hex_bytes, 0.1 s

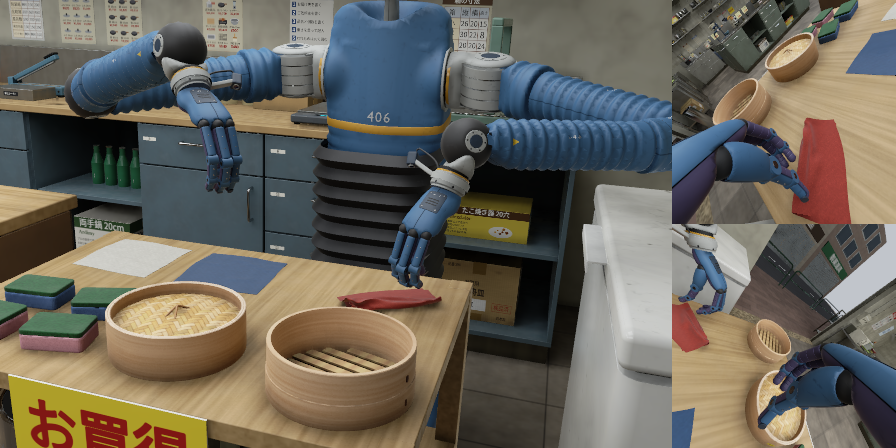R -183 264 1062, 5 100 -7, 51 -9 -85, 40, tips 14 14 144, 23 69 142, 6 69 142, -10 69 137. L 147 416 1080, -3 98 18, 59 -13 80, 34, tips 15 -17 144, 23 -66 142, 6 -66 142, -11 -67 137. Camera 1229, 1 30 96, 100 -3 0

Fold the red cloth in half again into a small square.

7FC8017FC800800801A7880080080080080080080080080080080080082F7EB8127EC7AE8D4B43800800800800800800800800800800800800
